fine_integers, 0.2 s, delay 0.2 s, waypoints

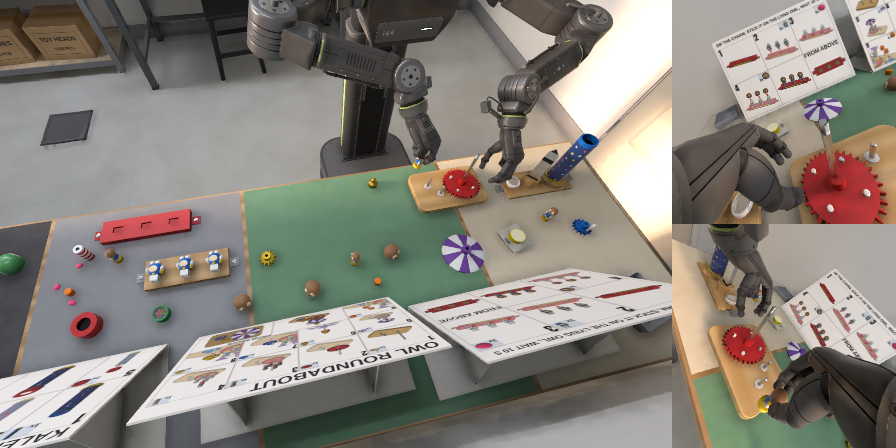R 500 -80 108, 0 0 -100, 91 42 0, 14, tips 12 25 105, 19 51 106, 5 51 105, -9 36 47, -19 36 43. L 565 91 75, 5 -31 -95, -99 -13 -1, 36, tips 12 -15 104, 20 -64 106, 5 -63 106, -8 -34 56, -18 -33 50. Base. Camera 985 -435 726, -48 14 -87, 23 97 3
49979,-8021,10814,-16869,-26484,16,1402,1186,2460,10463,1934,5119,10561,458,5126,10541,-867,3607,4701,-1860,3551,4268,56509,9113,7517,21883,-19278,3648,3599,1244,-1497,10446,2031,-6364,10568,540,-6347,10560,-804,-3378,5569,-1776,-3276,5024,0,0,0

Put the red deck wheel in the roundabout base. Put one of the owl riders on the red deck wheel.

52860,-4601,10814,-16863,-26477,-20,40,1358,4250,9870,1773,4036,10173,438,4304,10155,-799,3455,4750,-1794,3458,4260,59156,11561,11517,24908,-17907,1469,3652,1260,-1496,10445,2029,-6370,10565,538,-6353,10556,-806,-3384,5583,-1760,-3275,5027,-50,55,4
